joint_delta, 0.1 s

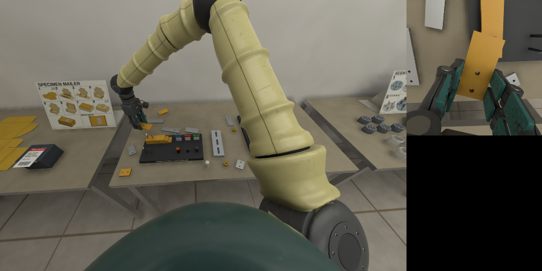R joints 125 9 39 91 -47 -54 4, 790 11 136, 0 0 -100, -73 69 0, 40. Torso joints 655. Base. Head -28 47. Camera 121 -37 653, 60 -32 -73, -47 -88 0

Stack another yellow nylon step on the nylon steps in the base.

R514534509566462511409488 E500500
